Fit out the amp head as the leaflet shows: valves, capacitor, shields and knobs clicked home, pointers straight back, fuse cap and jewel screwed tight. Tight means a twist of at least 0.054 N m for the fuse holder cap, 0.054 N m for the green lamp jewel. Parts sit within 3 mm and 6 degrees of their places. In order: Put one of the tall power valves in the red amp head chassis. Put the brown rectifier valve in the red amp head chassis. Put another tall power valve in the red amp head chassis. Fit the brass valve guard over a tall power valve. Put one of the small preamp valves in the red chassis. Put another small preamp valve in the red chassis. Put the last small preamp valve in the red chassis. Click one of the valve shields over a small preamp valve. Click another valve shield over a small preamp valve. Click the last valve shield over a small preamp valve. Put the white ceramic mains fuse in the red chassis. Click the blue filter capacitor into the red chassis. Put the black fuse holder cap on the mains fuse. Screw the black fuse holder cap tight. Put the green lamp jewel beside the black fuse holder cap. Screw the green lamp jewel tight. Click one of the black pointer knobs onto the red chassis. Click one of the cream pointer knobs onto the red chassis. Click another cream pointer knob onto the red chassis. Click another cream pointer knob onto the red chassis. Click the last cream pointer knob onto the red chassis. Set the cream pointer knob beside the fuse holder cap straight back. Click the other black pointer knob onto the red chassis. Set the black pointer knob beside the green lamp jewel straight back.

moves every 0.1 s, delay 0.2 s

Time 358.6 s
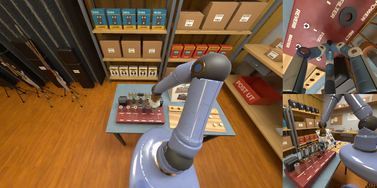C552 R523676346497600501500499600001t500491646i508505646m493504646e551545308 E500552

R500495500t500498499i502501499m498501499
R500491500t500498499i502501499m498501499
R500482500t500497500i503501500m497502500
R501473500i502501500m496502500
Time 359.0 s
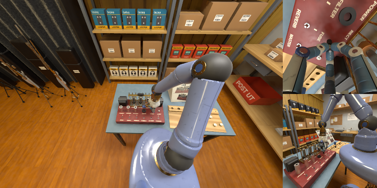C552 R523675345497600501500499600005t500489646i510506647m491505647e551545307 E500552

R506462500500502500500
R513456501499503500500i501501500m498501500
R529462502499506500500t500499501
R544474504499509500500
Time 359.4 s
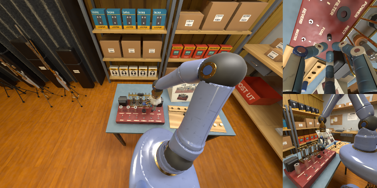C552 R524663346498600502501498600012t500486646i512507646m488507646e551539297 E500552

R554484505499511500500
R557490505499512500500
R557495505499513499500e517502496
R557497504499513499500e520504499
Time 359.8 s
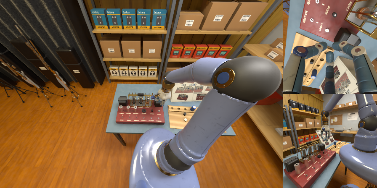C552 R540651347497600501513499599014t500485647i513507646m487507646e552535285 E500552

R558499505500514499500
R557500505500514499500
R557501505499515498500
R557502505499515498500
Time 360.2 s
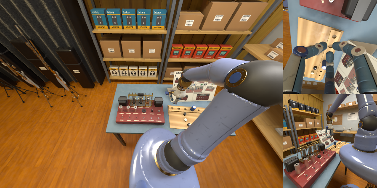C552 R565649349497600501532500595014t500485647i513507646m487507646e560537285 E500552

R557505505500514499500
R556509505500513499500e528516508
R555515505500513499500e530519510
R551522505500512499500e529522513
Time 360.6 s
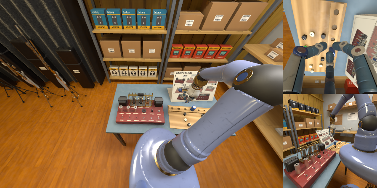C552 R589650351498600500551501586014t500485647i513507646m487507646e570541287 E500552

R541531505500511498500e526524515
R531537503500509498500
R518535502500506499500
R508528502500504499500
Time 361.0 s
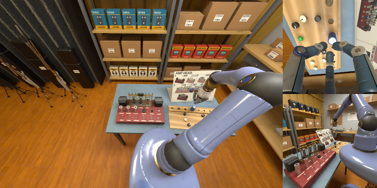C552 R610659353498600499566502575014t500485647i513507646m487507646e583551293 E500552

R501516501
hold
R499500500
hold
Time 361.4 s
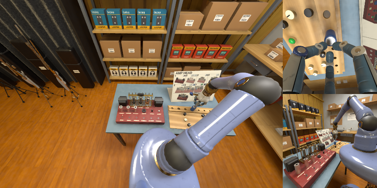C552 R615671353499600499571502570014t500485647i513507646m487507646e588557297 E500552

hold
hold
Rt500494500i505503501m495503501
Rt500489500i510506501m490506501
Rt500485499i513507500m487508500
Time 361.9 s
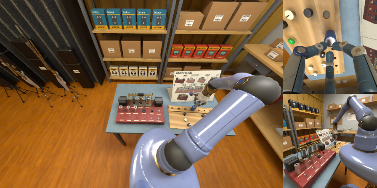C552 R615671354499600499571501570014t500485647i513507646m487507646e588557297 E500552

hold
Ri506503500
Rm498501500
Ri501501500
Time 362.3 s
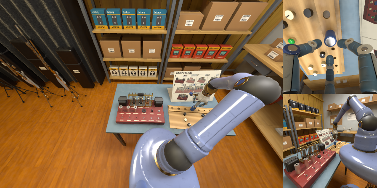C552 R615671354499600499571501571041t500471646i524514647m475514646e588557297 E500552

hold
R500505500
R501514500501500500500
R501522500
R500525499
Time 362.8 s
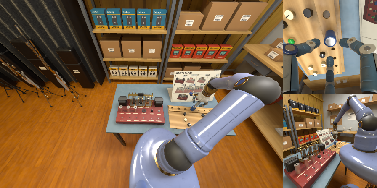C552 R615672354499600499571501571046t500469646i527515647m473515646e588558298 E500552

R500522499500500499500
R500517500
R500512500
R500505500
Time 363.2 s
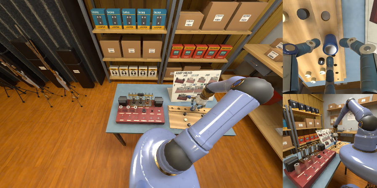C552 R616682353500600500571501571046t500469646i527516647m473515646e590562301 E500552

hold
hold
hold
Rt500504500i496498500m504498500
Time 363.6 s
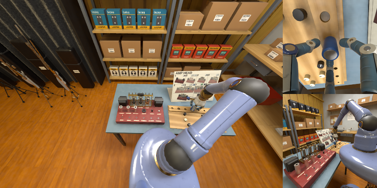C552 R615685354500600500571500571046t500469646i527516647m473515646e591564302 E500552

hold
Ri496497500m504498500
Rt500504500i496497500m504498500
Ri496497500m504498500
Rt500504501i495498500m504497500
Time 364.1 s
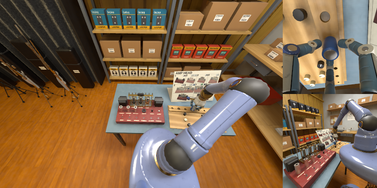C552 R615685354500600500571500571038t500472646i523514647m477514646e591564302 E500552

Rt500504501i499500500m504497500
Rt500504500m499500500
Rt500504498i493496497m506497497
Rt500510495i484491493m514492493
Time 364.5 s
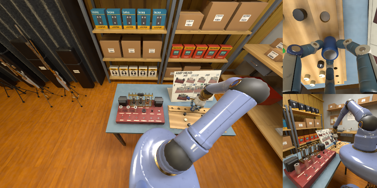C552 R615685354500600500571500571031t500477647i521512647m480512647e591564302 E500552

Rt500515493i478487488m522487488
Rt500516492i478487487m523487487
Ri478488488
R500494500m522488488
R500483500
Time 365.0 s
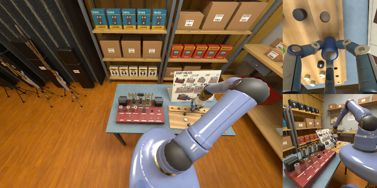C552 R615685354500600500571500571028t500478646i519510646m481511646e591564302 E500552

R500469500
R499457500500499500500
R494451499500497501500e487476481
R488448499500495501500e484475480
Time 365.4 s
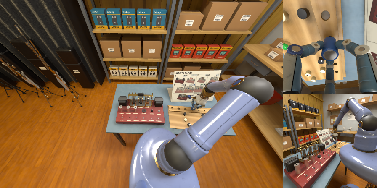C552 R616678354500600500571500571027t500478646i519510646m481511646e589560300 E500552

R478450498500493500500e478474482
R467457498499492500500
R457466497499491501500
R450475497499490501500
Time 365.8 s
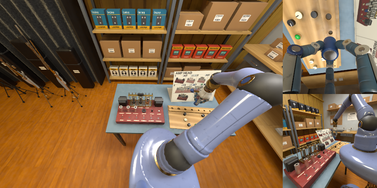C552 R610657353500600501566499575027t500478646i519510646m481511646e581549291 E500552

R446483497500490501500
R444490497500489501500
R443495496499489501500
R442498496499488501500
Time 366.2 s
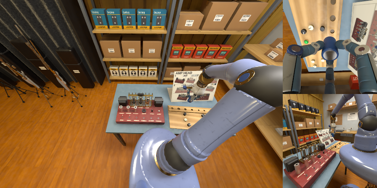C552 R591645352500600501555499584027t500479646i519510646m481511646e568540286 E500552

R442499496499488501500
R443500496500488501500e483495496
R442500496500489501500e485496497
R444500496500489501500
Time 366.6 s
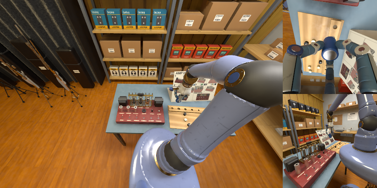C552 R567644350500600500540500592027t500479646i519510646m481511646e557535283 E500552

R443501497499489501500i478489488m523489488
R443502497499489501500
R443505496500489501500
R445508496500490501500
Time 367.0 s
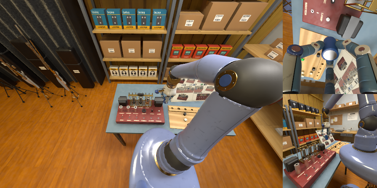C552 R542644349500600500524500597027t500479646i519510646m481511646e550534283 E500552

R447514496500491501500
R449522497500492501500
R458531498500493501500
R472539499500494501500e498518538
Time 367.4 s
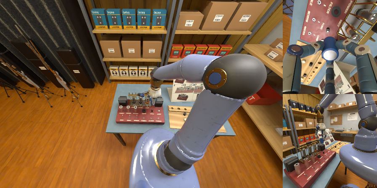C552 R519648347500600500509500600027t500479646i519510646m481511646e546535289 E500552

R485539499500496501500e498518534
R495532500t500515493i477490487e497514524
R499521499e498509514
R501509499
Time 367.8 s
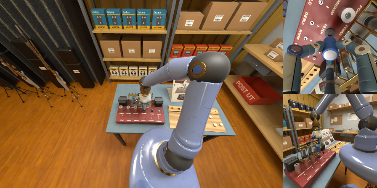C552 R505663346500600499501501600027t500479646i519510646m481511646e544542304 E500552

R501501500
hold
hold
hold
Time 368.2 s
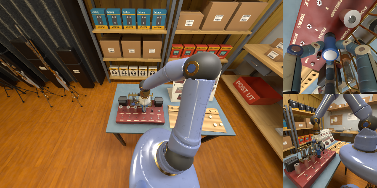C552 R505668346500600499500501600027t500479646i519511646m481511646e544545308 E500552

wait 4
R500501500
R500503499501499500500
R500504498501499499500
R500504498501500499500
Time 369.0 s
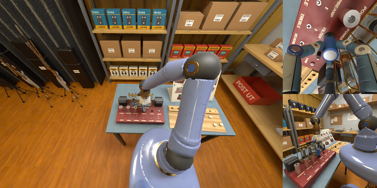C552 R505668346500600499501501600027t500479646i519511646m481511646e544545308 E500552

R500504498
R501503500501500500500
R501503502
R500503502i477491488m523489487
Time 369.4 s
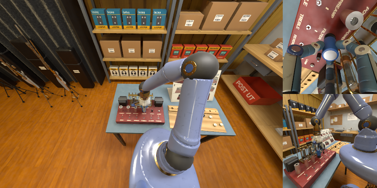C552 R505670345500600501500499600027t500479646i519511646m481511646e543545309 E500552

R500503501
R500504500
R500505500
R500506500
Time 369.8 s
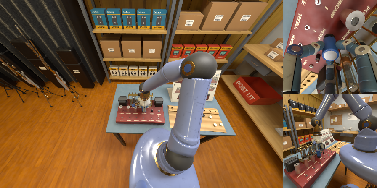C552 R505672346500600501500499600027t500479645i519511646m481511646e542546310 E500552

R501507500
R501508500
R500507501
R501508501
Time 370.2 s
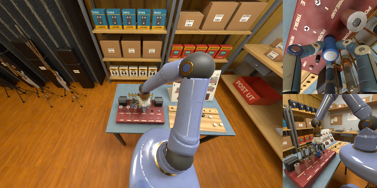C552 R505673346500600501500499600027t500479645i519511646m481512646e542546311 E500552

R500500501
R500498501i479488488m521488488
hold
hold
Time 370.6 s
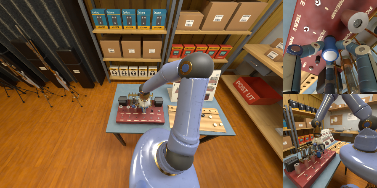C552 R505673346500600501500499600027t500479645i519511646m481511646e541546311 E500552

hold
hold
hold
R501499501
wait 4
Rt500508497i488494495m511494495
R501500500t500501500i499500500m501500500
Rt500499500i501500500m499500500
R501499500t500499500i501501500m499501500
R500496500t500498499i501501499m499501499
R500492500t500498500i501501500m498501500
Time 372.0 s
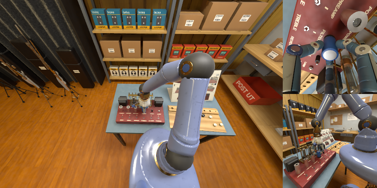C552 R505673346500600501500499600031t500477646i521511647m479511646e542546311 E500552

R500483500t500497500i502502500m497501500
R501474500t500498500i502501500m498501500
R504464500i503502500m498501500
R511459499t500499500m499501500
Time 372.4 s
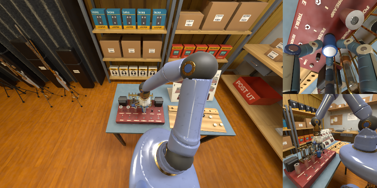C552 R505669346500600501500499600035t500474646i522512646m477512646e542544308 E500552

R526464499499501500500m499501500
R541474499t500499500
R550483499499501500500
R553490498
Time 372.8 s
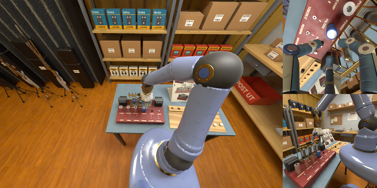C552 R511654346500600502500498600040t500472646i525514646m476513646e545537294 E500552

R554494498499502499500m500501500e510496483
R554496498e511498488
R554498498
R553499498500501499500
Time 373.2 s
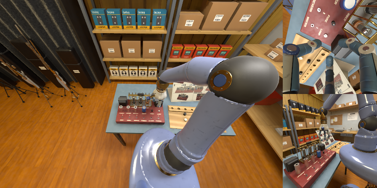C552 R533648345500600501502499600041t500472646i525514646m475514646e549534284 E500552

R555500498500502499500
R555502498499502499500
R554505499499502499500
R552509499
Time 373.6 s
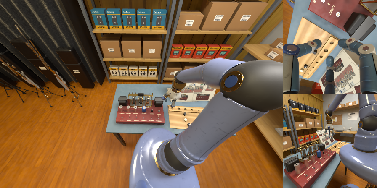C552 R556648344500600501504499600041t500472646i525514646m475514646e554534281 E500552

R551515498500502499500e530511505
R549521498
R543530499500501499500
R536538500500501499500
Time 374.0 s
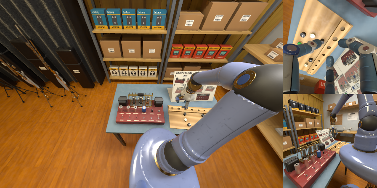C552 R578652344500600500506500600041t500472646i525514646m475514646e565538282 E500552

R526543500
R516543500500501499500
R507536500
R503527500
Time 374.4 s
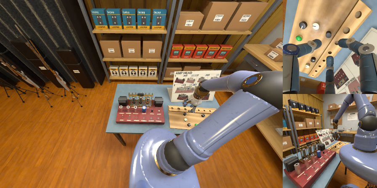C552 R594667343499600499508501600041t500472646i525514646m475514646e579546288 E500552

R500514500
R499505501
hold
hold
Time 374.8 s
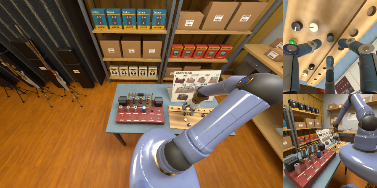C552 R596679343500600499508501600041t500472646i525514646m475514646e584552294 E500552

R500509500t500501500i498499500m501499500
R500519500500501500500i498499499
R499523500t500506498i491495497m508495497
R499522500t500502501i498499501m502499501
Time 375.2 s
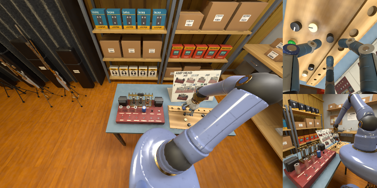C552 R596680343500600499508501600040t500472646i525514646m475514646e584553295 E500552

R500519499501500500500t500504499i494497498m506497498
R500514500t500499501i502502501m498501501
R500508500t500499501m498501501
hold
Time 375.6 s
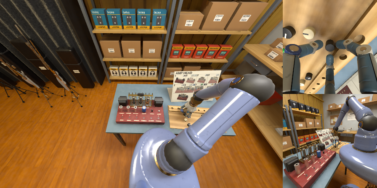C552 R596690343500600500509500600031t500476646i520511646m480512646e587558300 E500552

hold
hold
Rt500505500i497498501m504498500
hold
Rt500505500i496498500m504498500
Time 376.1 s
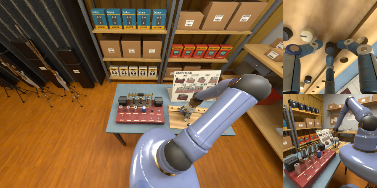C552 R596692343500600500509500600034t500475647i521513646m478513646e587559301 E500552

Rt500505500i495497500m504498500
Rt500505500i495497500m504498500
Rt500505500i495497500m504497500
Ri495497500m502499500
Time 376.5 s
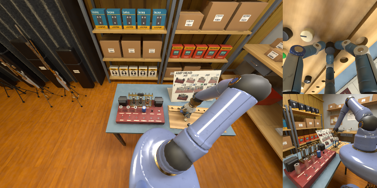C552 R596692343500600500509500600022t500482647i517510647m483510647e587559301 E500552

Rt500504498i495497497m505497498
Rt500508496i490494494m510494495
Rt500511494i486492491m514491492
hold
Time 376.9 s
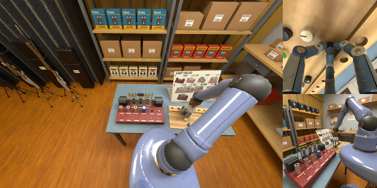C552 R596692343500600500509500600018t500484647i514509647m485509647e587559301 E500552

hold
R499487500i488493493e500493490
R498472500500499500500
R493460499500498500500
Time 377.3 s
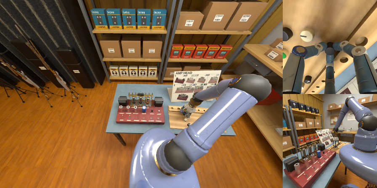C552 R596691343500600500509500600016t500485646i513508646m485509646e587559301 E500552

R485454500499496500500
R474454501499496501500
R465459501500495501500
R456468501500495501500
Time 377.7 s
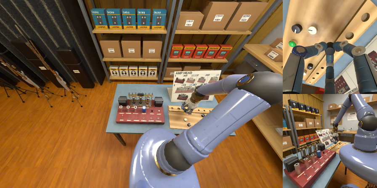C552 R591674343501600500505500600016t500485646i513508646m485509646e581550293 E500552

R448477502499494501500
R444486502499494501500
R442492502499494501500
R442497502499494501500e483496505
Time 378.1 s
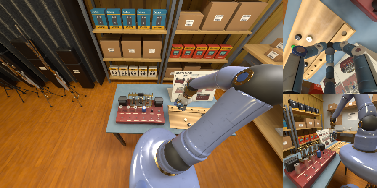C552 R572661344500600500497500600016t500485646i513508646m485509646e568541287 E500552

R442500502500494501500e485498509
R443503502500495501500e485500512
R443505502500495501500e485502516
R446508502500496501500e486505519
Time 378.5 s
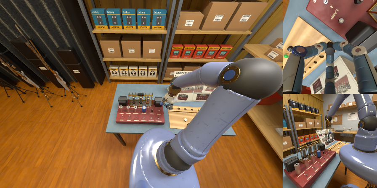C552 R548660344501600500489500599016t500485646i513508646m485509646e559538289 E500552

R452511501500497501500
R465516501500497501500
R480517500
R492511500
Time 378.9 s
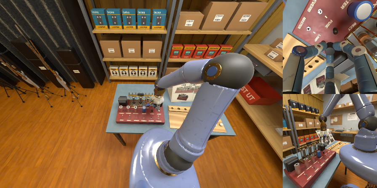C552 R526664345501600499484501599016t500485646i513508646m485509646e552540297 E500552

R498504500
Ri488494494m514491492
hold
hold
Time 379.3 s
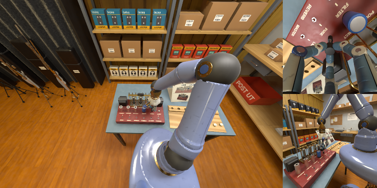C552 R523668345500600499483501598016t500485646i513508646m485509646e551542303 E500552

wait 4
R500501500
R499503500
R499505499500501500500
R499505499
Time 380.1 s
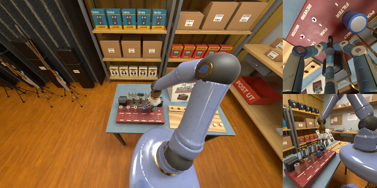C552 R523669345500600499483501598016t500485646i513508646m485509646e551542303 E500552

R499505499
R500505499501501499500
R500505500
R499505500
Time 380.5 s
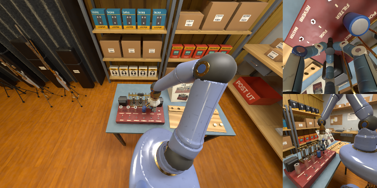C552 R522671345500600499484501599016t500485646i513508646m485509646e550543304 E500552

R500505500
R500504500
R500503501i489495495
R501503502
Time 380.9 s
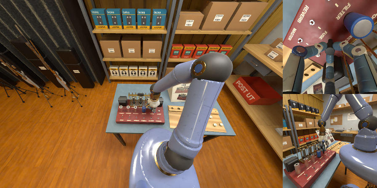C552 R522673345501600500484500599016t500485646i513508646m485509646e549544306 E500552

R501503502500501500500
R500504500
R500504499
R500504500
